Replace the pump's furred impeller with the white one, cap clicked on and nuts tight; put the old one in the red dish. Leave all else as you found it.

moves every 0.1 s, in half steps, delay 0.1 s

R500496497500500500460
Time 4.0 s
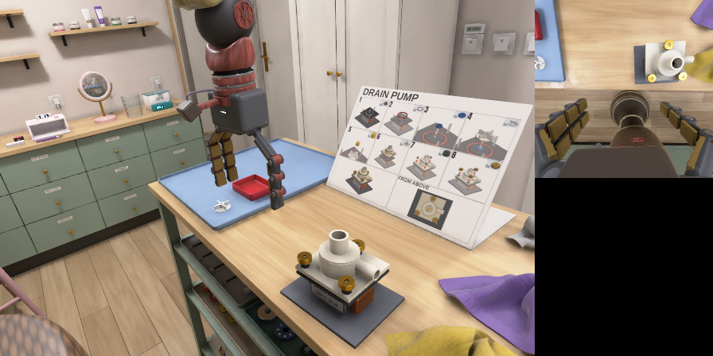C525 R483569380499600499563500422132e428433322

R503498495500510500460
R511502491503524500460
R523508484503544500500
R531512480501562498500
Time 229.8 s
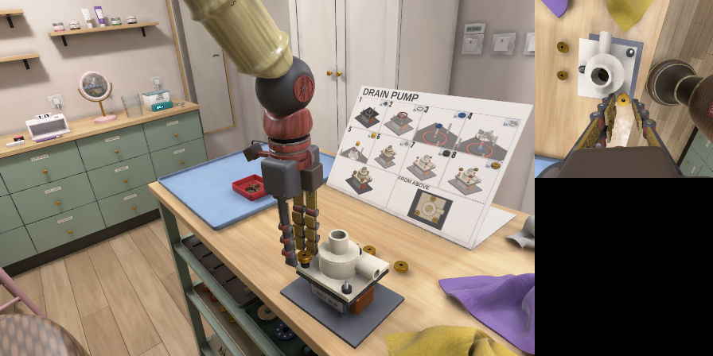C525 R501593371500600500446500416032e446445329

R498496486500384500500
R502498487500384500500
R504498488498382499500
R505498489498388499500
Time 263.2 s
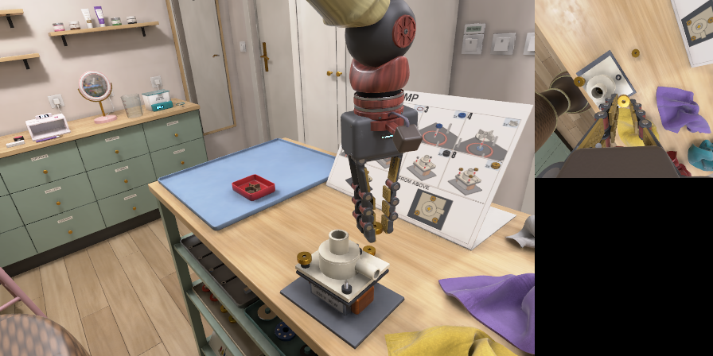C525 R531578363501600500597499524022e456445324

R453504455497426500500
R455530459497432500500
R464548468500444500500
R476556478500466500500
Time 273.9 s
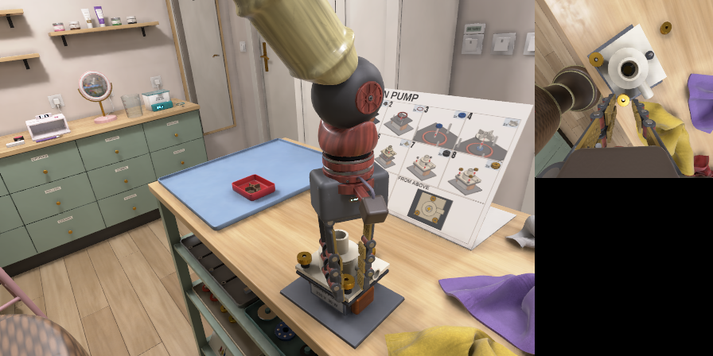C525 R519593350500600500598500518032e454446320

R504496508500378497486
R503496507500406500500
R500496503500448500500
R498498496500518500500
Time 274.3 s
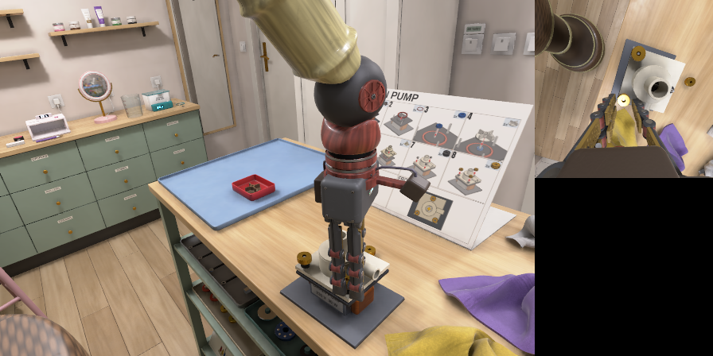C525 R520593352500600500551500586032e455447321

R494498491500578500500
R493498493502610501500
R490498493502616501500
R489498495500618500493
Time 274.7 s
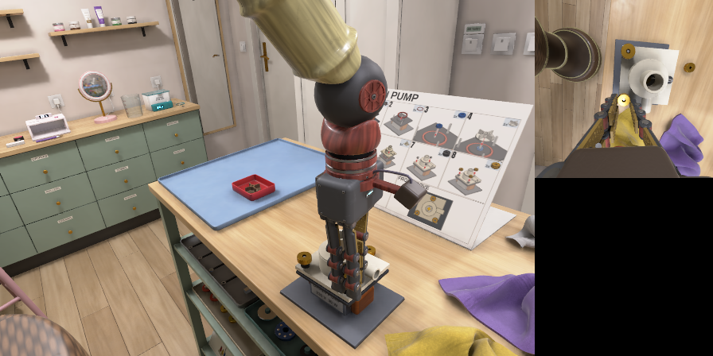C525 R520593351500600500568500574023e455446320

R490498498500618500504
R488498499502616501500
R490498500503610500500
R492498501502588501500
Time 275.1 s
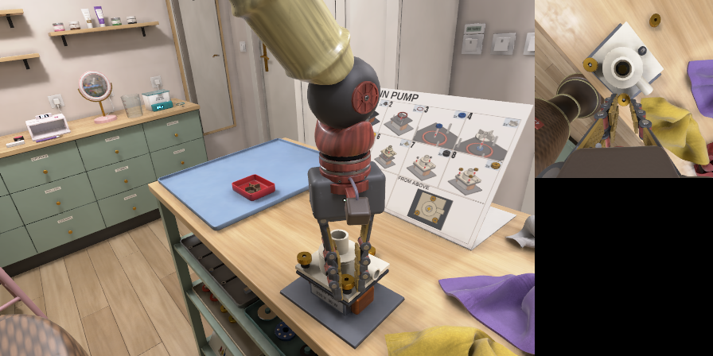C525 R518593350500600500600500491022e454446320

R494498501502562501514
R497498500502544501510
R496496499500530500500
R500496497500478500500
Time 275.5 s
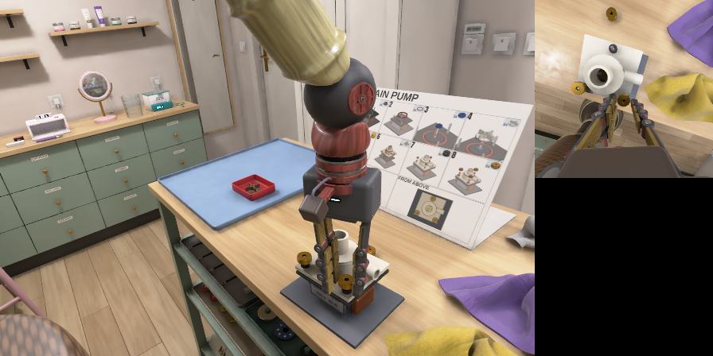C525 R517593351500600500583500444033e453446320

R503496495500422500500
R508498496500390500500
R510498497498384499500
R508498499498384499506
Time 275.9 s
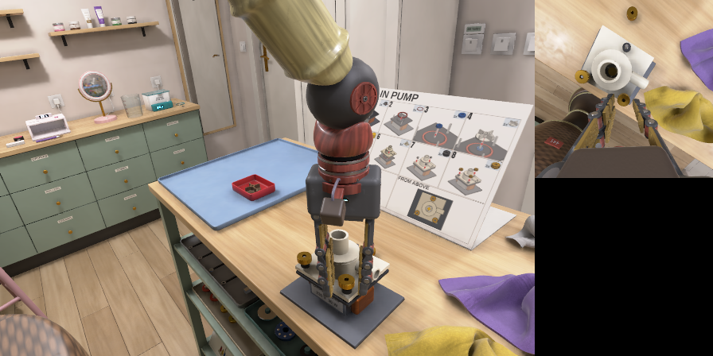C525 R518593350500600500598500480036e454446320

R509496501500384497500
R507496505501384498500
R507496505500388500500
R504496505498412499500
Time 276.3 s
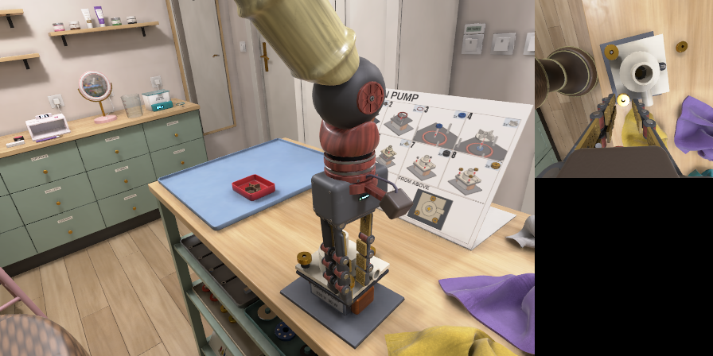C525 R520593351500600500582500558032e455446320

R502496504498438499486
R499498502500456500500
R498498499500470500500
R497498498501522498500
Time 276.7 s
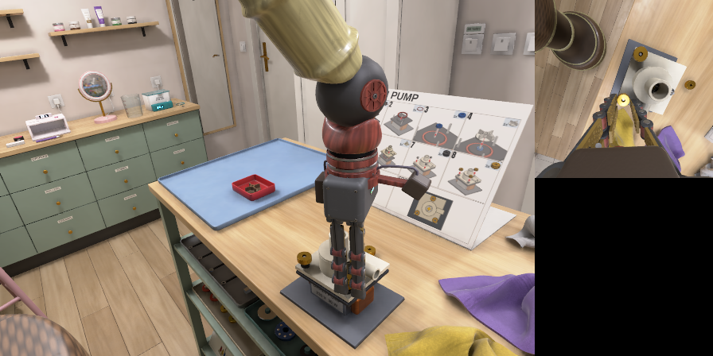C525 R520593352500600500547500588026e455447321

R495498494501578498493
R493498493503612500500
R490498493502618501500
R491498496502616501500
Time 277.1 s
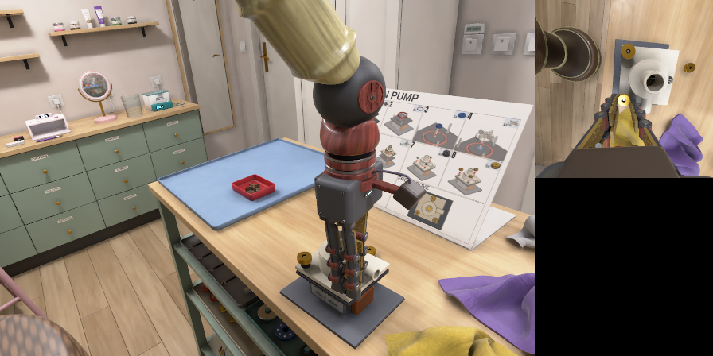C525 R520593351501600500575500566022e455446320

R491496496502616501500
R490496498502616501500
R490496500502612501500
R492496501502588501500
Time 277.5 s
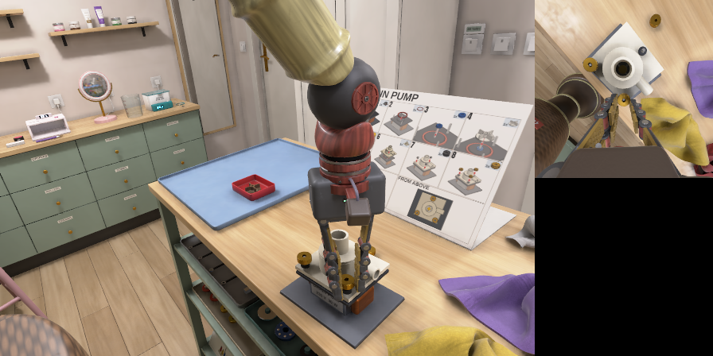C525 R518593350500600500600500491022e454446320

R494496501502562501514
R497496500502544501510
R497496500502530501500
R501496498501478498500
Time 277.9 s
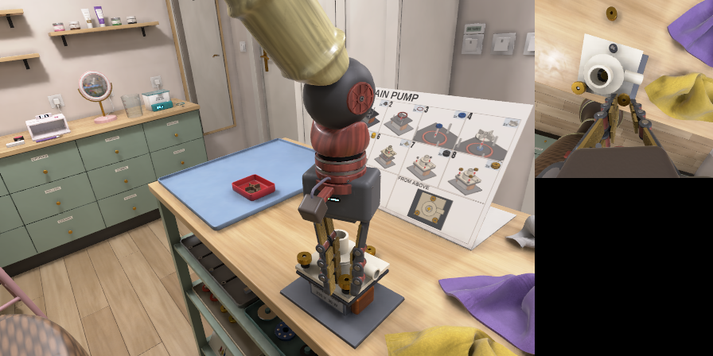C525 R517593351500600500583500444022e453446320

R505496496501422498500
R506498495500390500500
R508498496499384502500
R508498499498384499500
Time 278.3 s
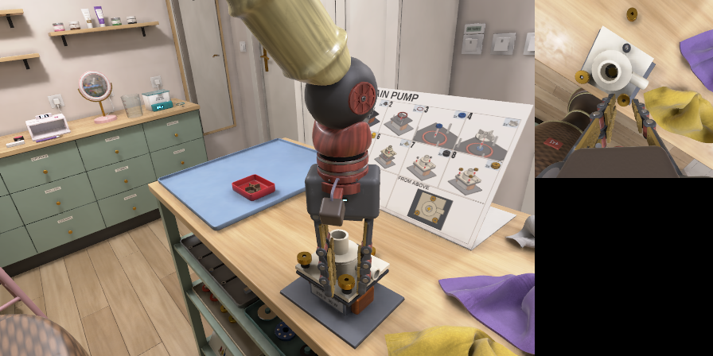C525 R518593351500600500598500480032e453446320

R509498501498384499500
R508496503498384499500
R507496505498388499500
R504496505501412498500
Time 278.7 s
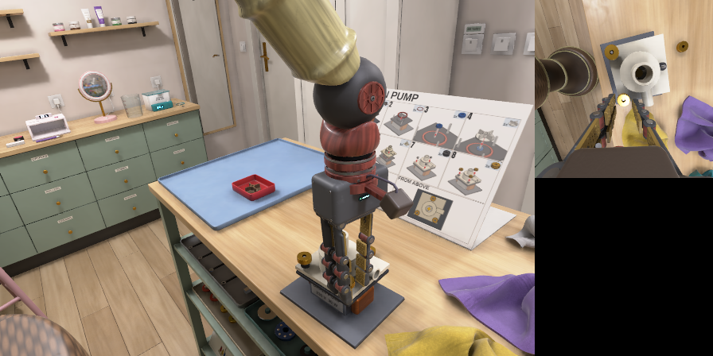C525 R519593351500600500587500549032e455447320

R500498503501440498486
R499496502500456500500
R499496502500470500500
R497496498500522500500
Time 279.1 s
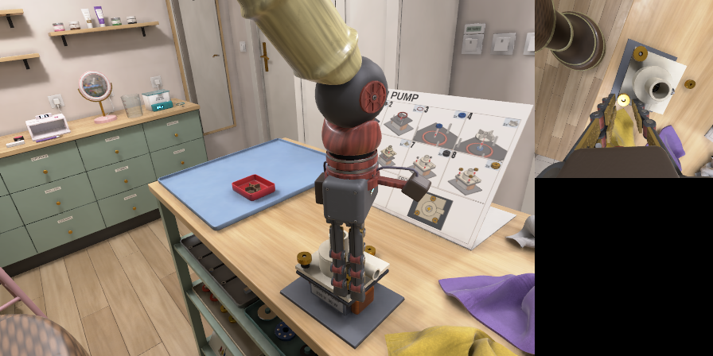C525 R520593352500600500544500590032e455447321

R496498492500578500500
R493498493502610501500
R490498493503616500491
R489498495500618500500
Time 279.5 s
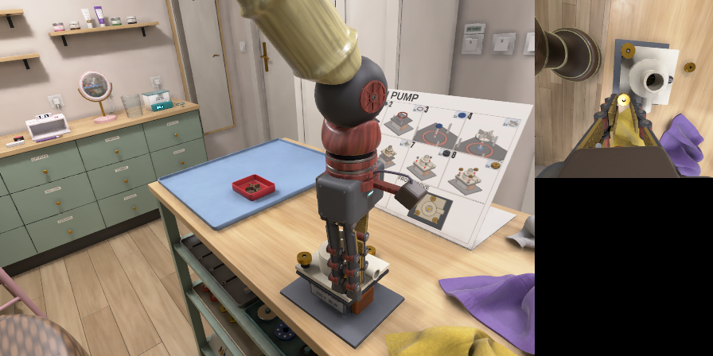C525 R520593351500600500575500566023e455447320

R490498498500618500500
R490498500502616501504
R490498503502612501500
R493498503503588500500
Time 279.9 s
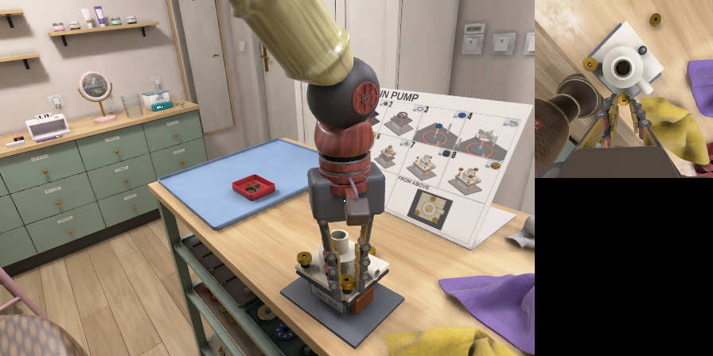C525 R518593350500600499600500491022e453446320

R496498502503560500515
R497498500503544500510
R496496499502538501500
R496496499502524501500
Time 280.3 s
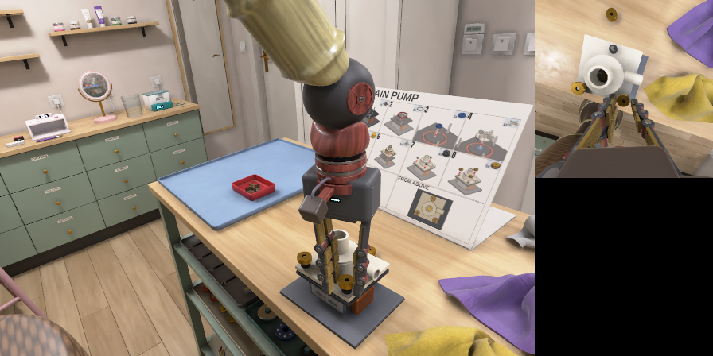C525 R517593351501600500585499447029e453446320

hold
hold
hold
hold
hold
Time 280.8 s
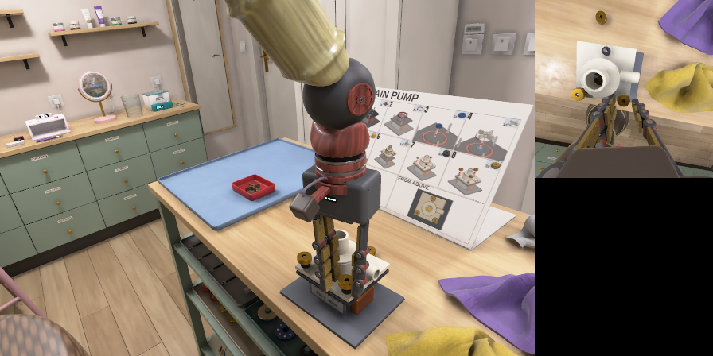C525 R517593351500600500577500436033e453446320

R501496496498456499500
R505498493498410499500
R506498495498384499500
R508498496498384499500
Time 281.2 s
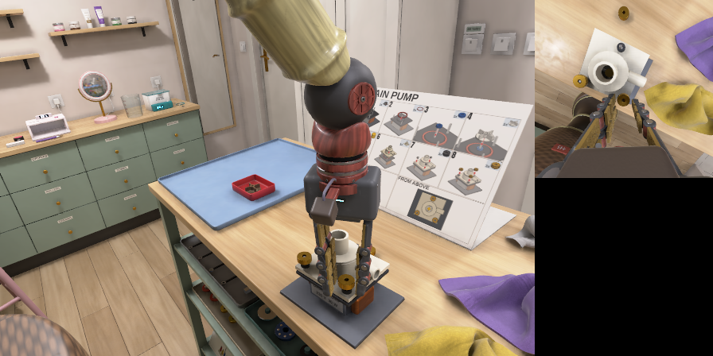C525 R517593350500600500595500470033e453446320

R508496499498384499500
R509496501500384500500
R507496505500384500500
R505496506498388499500
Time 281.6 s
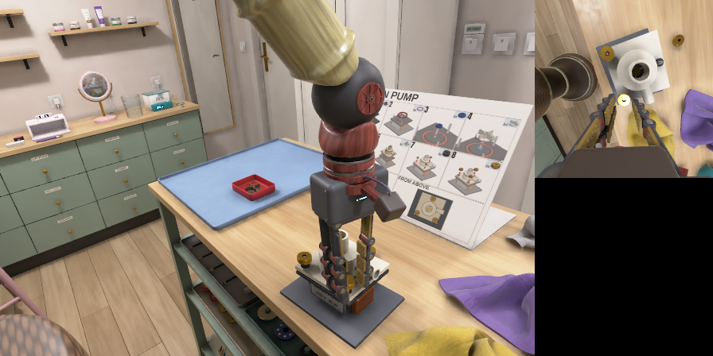C525 R519593351500600500587500549033e454446320

R504496505498412499500
R502498504498438499485
R502498501501456498500
R500496500501472498500
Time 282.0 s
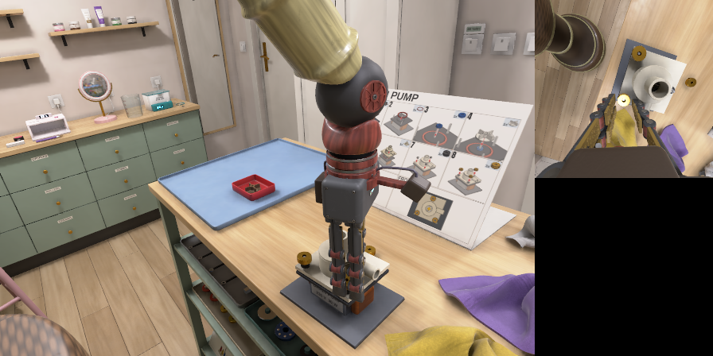C525 R520593352500600500547500588033e455447321

R496496495500526500500
R493496493502586501500
R491498491502620501500
R489496492502626501500
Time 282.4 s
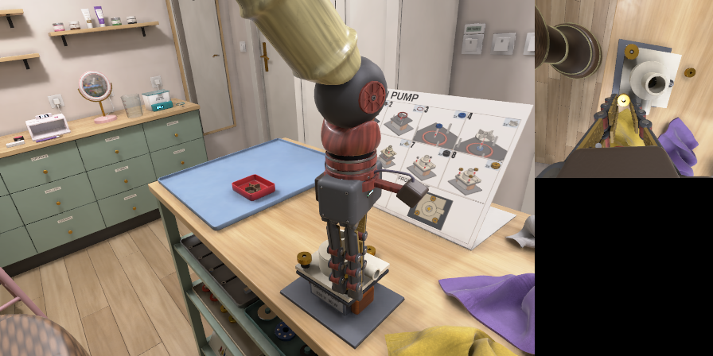C525 R520593351500600500571500571023e455447320

R487496494500626500500
R488496496502628501493
R488496499502628501504
R489496502502622501514
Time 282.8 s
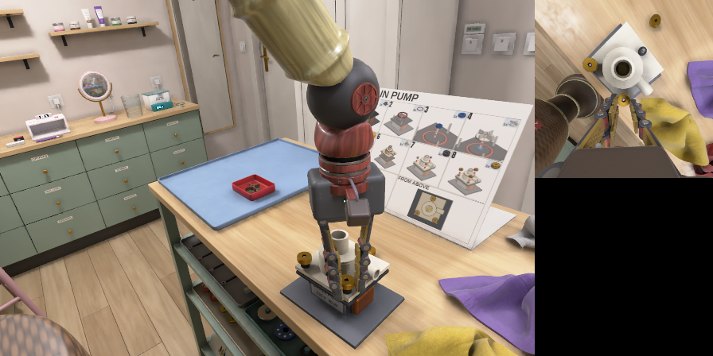C525 R518593350501600500599499490022e453446320

R492496501502592501510
R494496501502552501500
R500498497502480501500
R506498495500414500500
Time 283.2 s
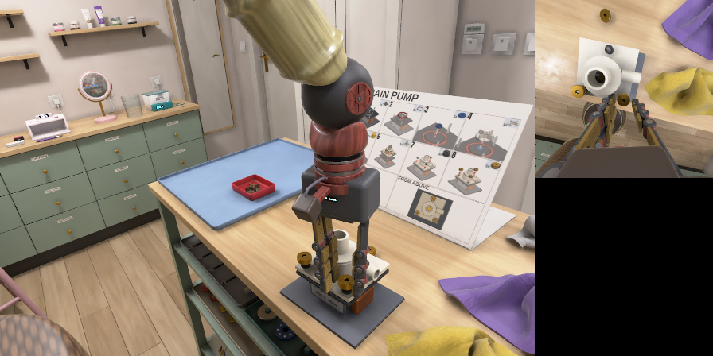C525 R517593351501600500580499440036e452446320

R509498494500380500500
R510496497498374499500
R507498500498372499500
R508496503498372499500
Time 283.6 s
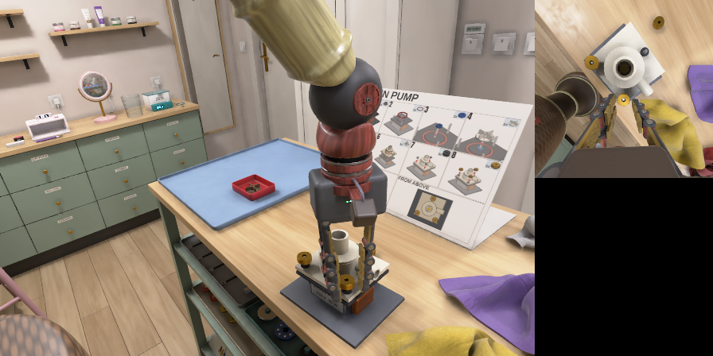C525 R519593350500600500598500517032e454446320

R507498505498372499500
R507496507498378499486
R504498505498406499500
R500496503500450500500
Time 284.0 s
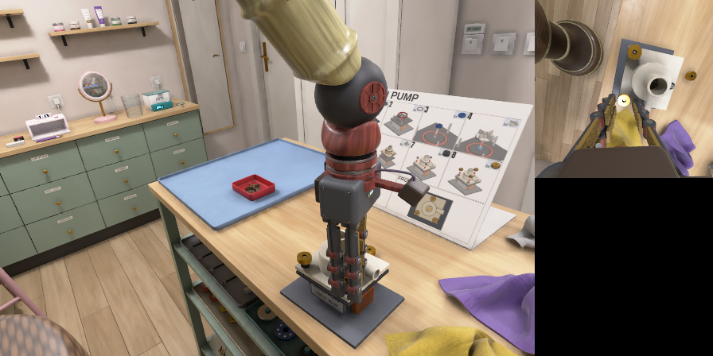C525 R520593352500600500551500586032e455447321

R497496498500522500500
R493496493503586500500
R491496491503620500492
R489496492502626501500
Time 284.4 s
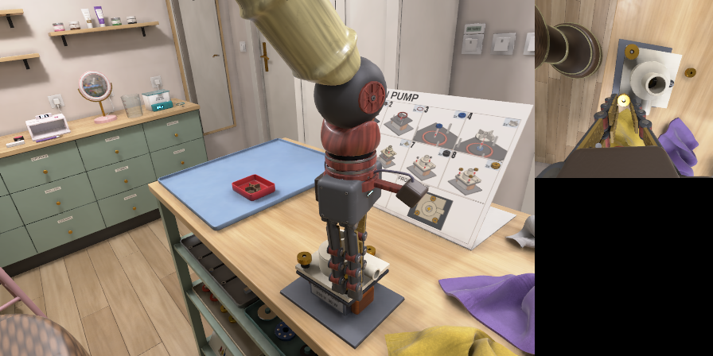C525 R520593351500600500571499571023e455447320

R489496495502626501500
R488496496502628501504
R488496499502628501500
R488496499502622501514
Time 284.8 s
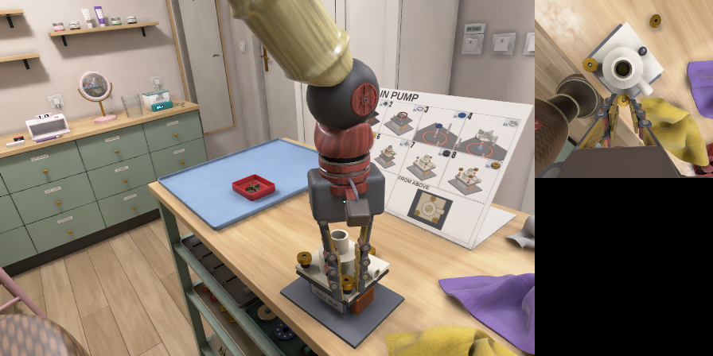C525 R518593350501600500600499501022e453446320

R492496501502594501510
R496496499502552501500
R500496497502478501500
R505498496500414500500
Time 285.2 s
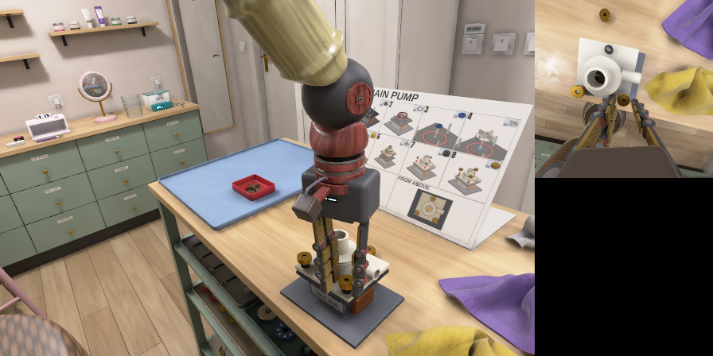C525 R517593351501600500580499440035e453446320

R508498496500380500500
R510498497498374499500
R510496500498372499500
R508496503498372499500
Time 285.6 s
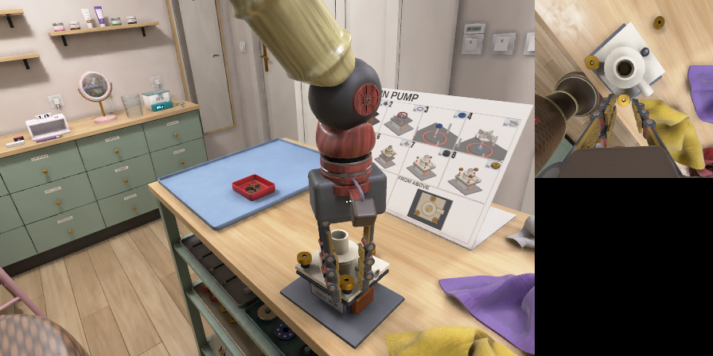C525 R519593350500600500598500517032e454446320

R507496505498372499500
R505498506498378499486
R504498505500408500500
R500498503500450500500
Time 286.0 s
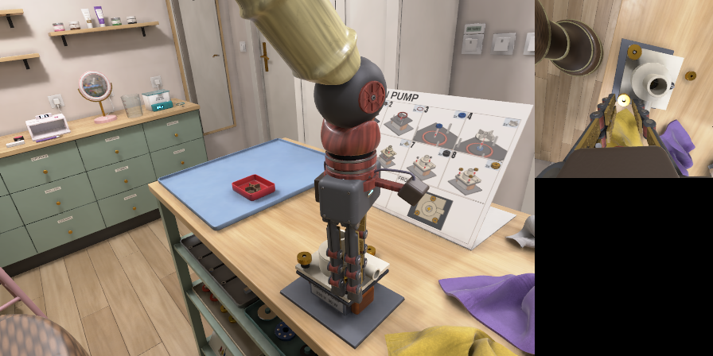C525 R520593352500600500551500586032e455447320

R498496496500522500500
R493496493500584500500
R491496491503620500500
R489496492503628500493
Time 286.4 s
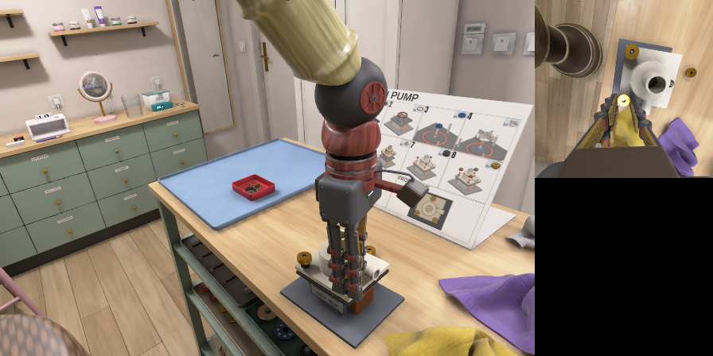C525 R520593351500600500570500571023e455447320

R489496495502628501500
R488496496500626503500
R488496499502626501500
R489496502502622501515
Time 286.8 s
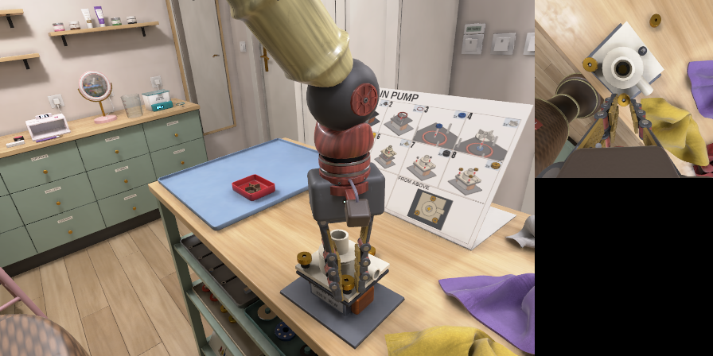C525 R518594350501600500600499501022e453446320

R492496501502594501510
R494496501502560501500
R497496500502528501500
R498496499
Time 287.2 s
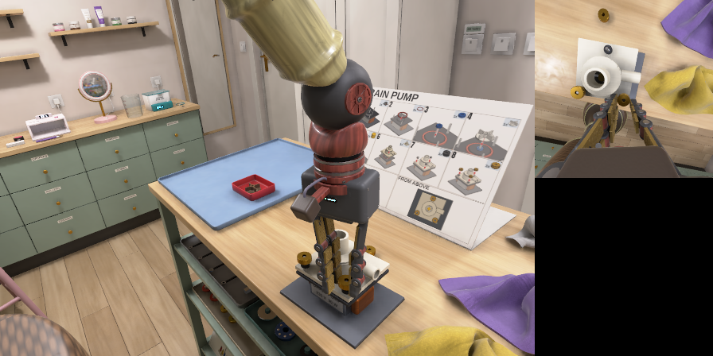C525 R517593351501600499579499439024e453446320

hold
hold
hold
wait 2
R501498496500452500500
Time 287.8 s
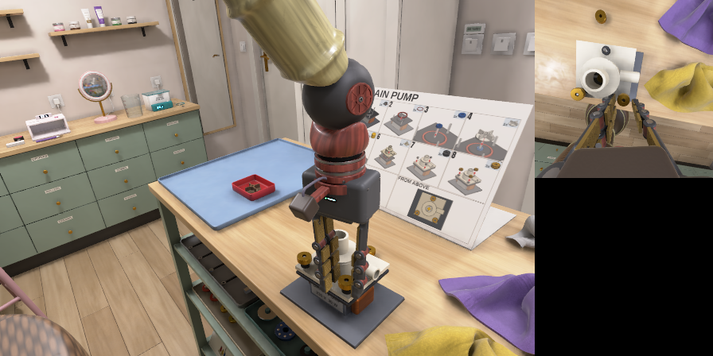C525 R517593351500600500577500436032e453446320

R505498493500402500500
R508496496500374500500
R510496497498372499500
R510498500498372499500
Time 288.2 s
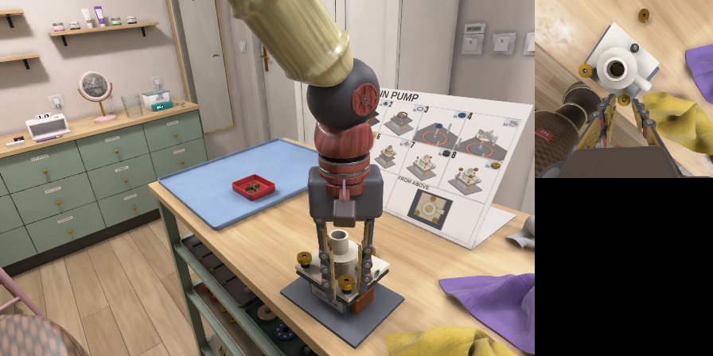C525 R518593350500600500600500496032e453446320

R508498503498374499500
R508496506500374500500
R505496506500378500486
R504498505501406498500
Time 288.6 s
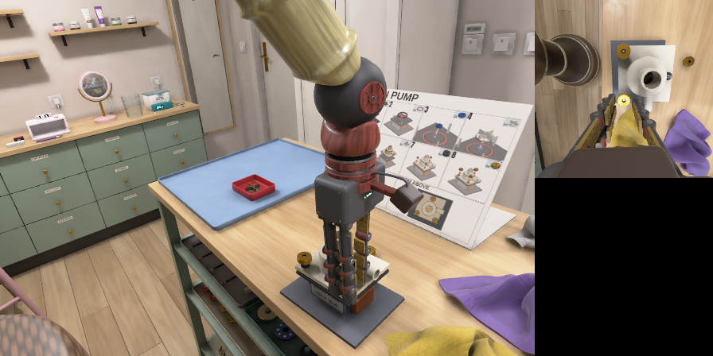C525 R520593351500600500566500575032e455447320

R500498503500448497500
R497496498501522498500
R493496493500586500500
R490496490502620501500
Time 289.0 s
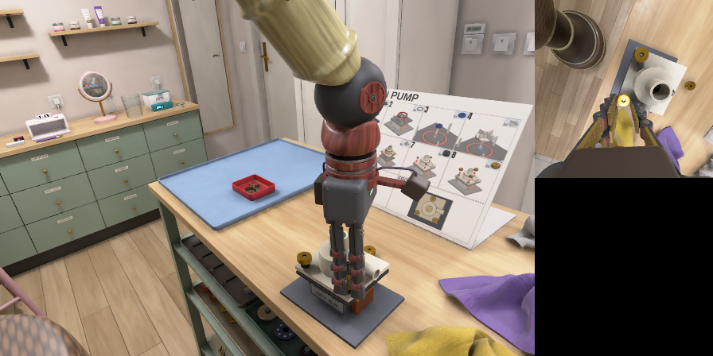C525 R520593352500600500554500584024e455447321

R489496492502626501492
R487496494502628501500
R488496496502628501500
R488496499502628501504
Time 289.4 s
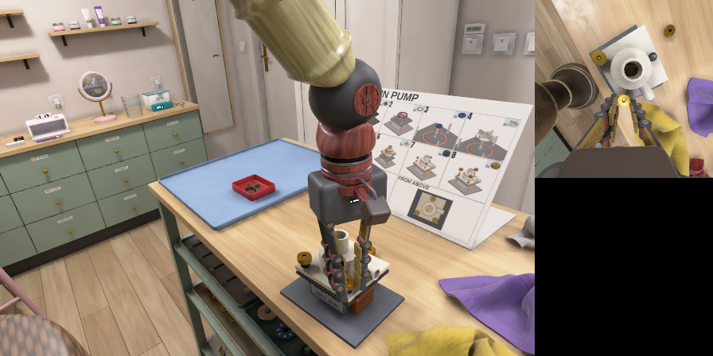C525 R519594350501600500597499523022e454446320

R487496501502622501514
R492496501502592501510
R494496501502550501500
R500496497502480501500
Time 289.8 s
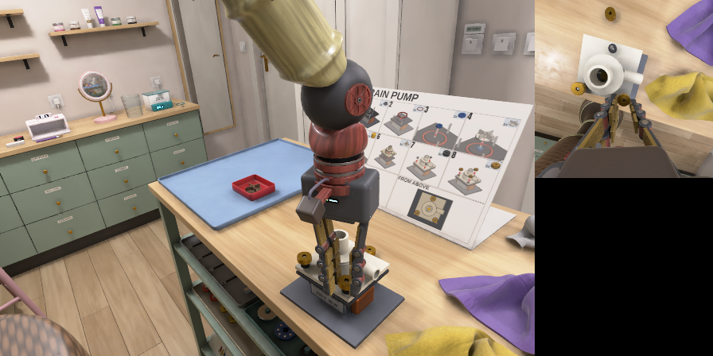C525 R517594351501600500582499442022e452446320

R506496495500416500500
R511498495500380500500
R510498497497372500500
R509498501498372499500
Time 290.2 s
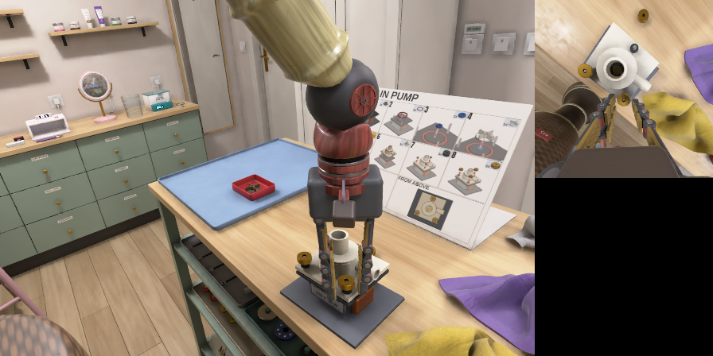C525 R518594350500600500600500495032e453446320

R508496503498372499500
R507496505498374499500
R505496506498378499486
R504498505500406500500
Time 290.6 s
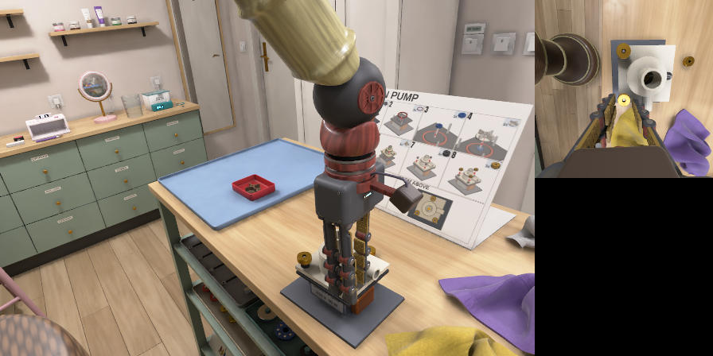C525 R520593351500600500567500575032e454447320

R500498503500448500500
R498498496500522500500
R493496493501586498500
R490496490503620500500
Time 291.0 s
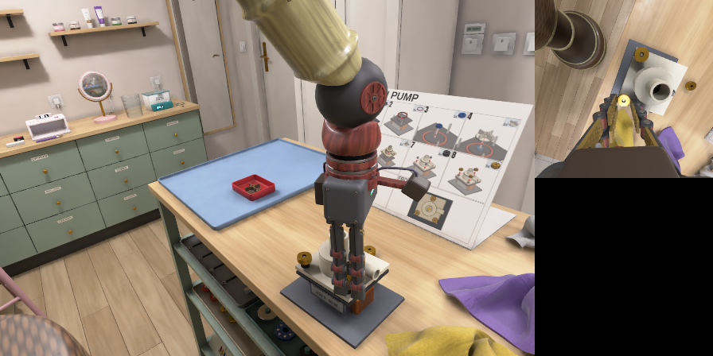C525 R520594351500600500554500584024e455447321

R489496492502626501491
R489496495502628501500
R488496496502628501500
R488496499502628501504
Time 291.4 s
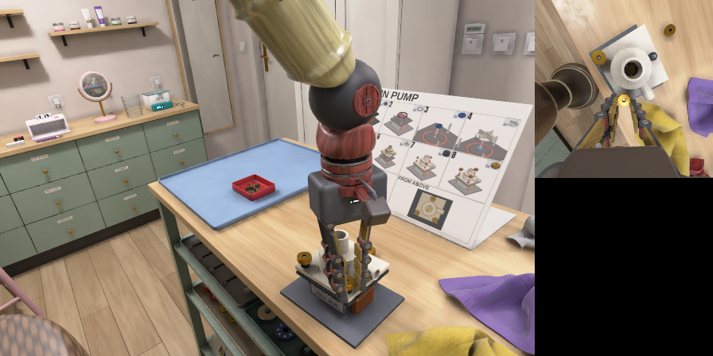C525 R518594350501600500599499512022e454447320

R489496502502622501514
R492496501502592501510
R494496501502550501500
R501496498502478501500
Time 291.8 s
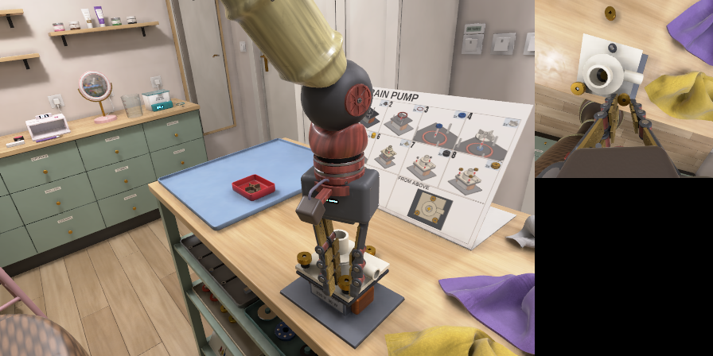C525 R516594351501600499582499442024e453446320

R505496496500416500500
R509496494500380500500
R510498497500374500500
R510498500498372499500
